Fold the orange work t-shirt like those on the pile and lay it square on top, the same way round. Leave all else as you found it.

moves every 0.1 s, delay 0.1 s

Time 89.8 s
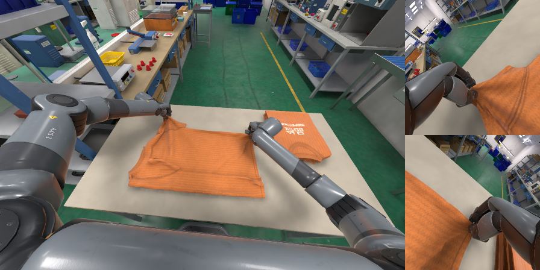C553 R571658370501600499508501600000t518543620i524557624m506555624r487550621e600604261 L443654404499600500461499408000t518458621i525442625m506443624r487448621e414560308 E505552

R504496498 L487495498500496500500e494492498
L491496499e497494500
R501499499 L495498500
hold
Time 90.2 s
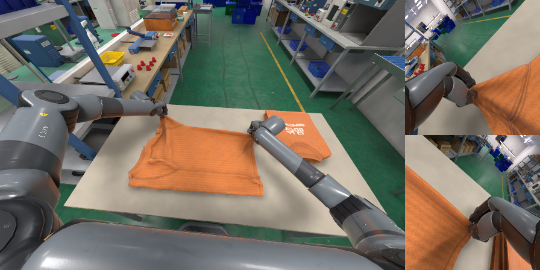C553 R572657369501600499507501600000t518543620i524557624m506555624r487550621e602603261 L438652404500600500466499406000t518458621i525442625m506443624r487448621e411557307 E505552

hold
hold
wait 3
R500498498 L499495496500499500500
R500496496501501500500 L499490491500498500500
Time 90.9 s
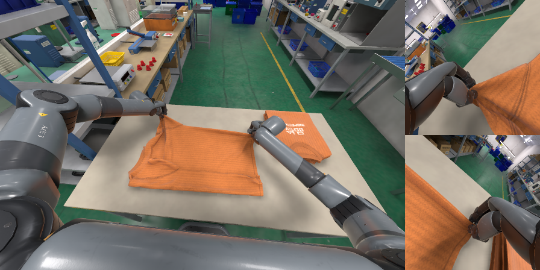C553 R572657369501600498507501600000t518543620i524557624m506555624r487550621e602603260 L438652404499600499466499406000t518458621i525442625m506443624r487448621e411557307 E505552

R500494495 L499487487500497500500
R500493494 L500486485500497500500
R500494493 L499486484500497500500
R500494493 L500484483500496500500
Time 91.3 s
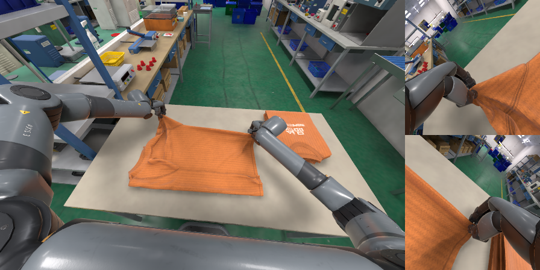C553 R572654367500600500508500600000t518543620i524557624m506555624r487550621e603603259 L437647399499600499470499405000t517458621i525442625m506443624r487448621e405552304 E505552

R500494493501500501500 L500483481500496499500
R499493492 L499483480500496499500
R499493491 L498484479500496500500
R499492490 L498484478500496500500
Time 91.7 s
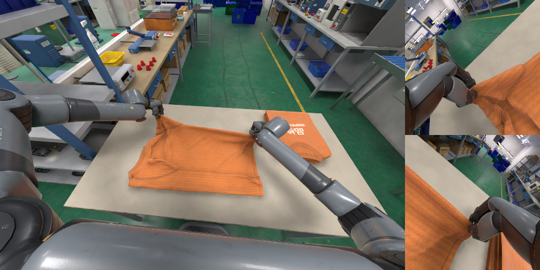C553 R572652364500600500508500600000t518543620i524557624m506555624r487550621e605603255 L437640391500600500476500403000t517458621i525442625m506443624r487448621e396548297 E505552

R498493489 L498483477499496500500
R498492488 L498483476499496500500
R499492487 L500482476500496500500e488486482
R500493487 L500482475500495500500
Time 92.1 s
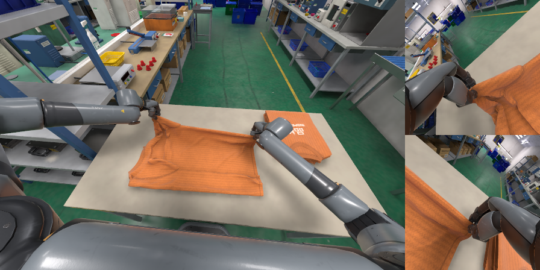C553 R571648359500600501508499600000t518543620i524557624m506555624r487550621e607602252 L436633381499600500482500402000t517458621i525442625m506443624r487448621e390543288 E505552

R499494487 L501485474499495500500
R499496487 L501490474499495500500
R500498486 L501495473499495500500
R500501486 L500499472499495500500
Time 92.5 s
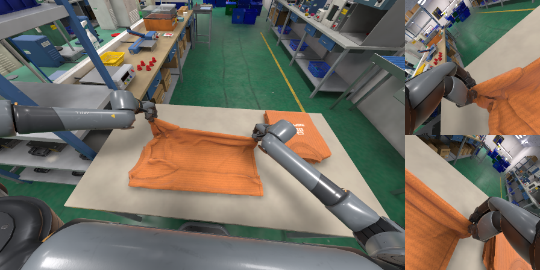C553 R571646354500600501508499600000t518543620i524557624m506555624r487550621e609602247 L437626370499600500490500401000t517458621i525442625m506443624r487448621e385539280 E505552

R499503486 L499503471500495500500
R498504486 L498507471500495500500
R498506486e504499489 L497512471500496499500
R499506487 L497516472499496499500
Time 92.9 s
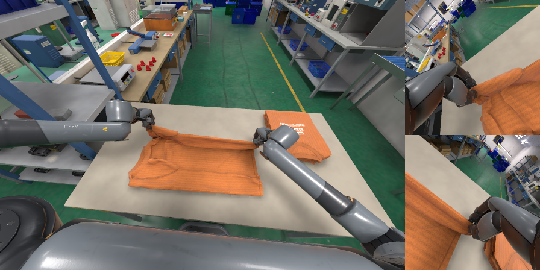C553 R571647347500600500508500600000t518543620i524557624m506555624r487550621e610602242 L436627358499600500497500400000t517458621i525442625m506443624r487448621e381538273 E505552

R499508486 L497520473499495500500
R499508486 L498521474500495500500
R499508486 L498519475500496500500
R498508487 L498516476499496500500
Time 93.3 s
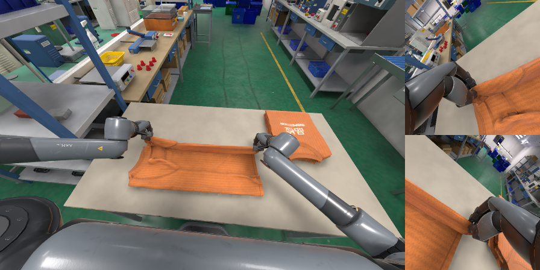C553 R570650341500600500508500600000t518543620i524557624m506555624r487550621e611601236 L435635346500600500504500400000t517458621i524442625m506443624r487448621e379540268 E505552

R498508489 L499516478499496500500
R499509490 L499516479500497500500e500502500
R500508491 L500518480500497500500e500503502
R500507491 L500518482500497500500e500507502
